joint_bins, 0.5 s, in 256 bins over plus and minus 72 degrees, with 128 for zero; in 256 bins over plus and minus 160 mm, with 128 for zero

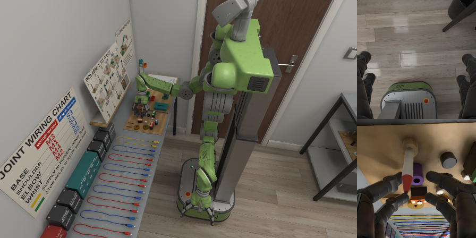R joints 4 15 18 68 158 126 -44, 551 -135 24, 0 38 -93, -100 1 0, 27, tips 19 -22 146, 18 22 147, -18 20 146, -18 -20 146. L joints 90 -29 13 124 148 105 -128, 88 490 22, 3 34 -94, 100 -9 0, 126, tips 18 74 147, 18 -74 147, -18 -74 147, -18 74 147. Torso joints 707. Base. Camera 157 902 1082, 8 -70 -71, -99 -16 4

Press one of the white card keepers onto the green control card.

132 102 140 156 125 144 132 41 128 131 128 128 124 127 128 123 127 128 131 127 128 128 128 128 128 128 128 255 128 128 128 128 128 128 128 128 128 128 128 128 128 128 128 128
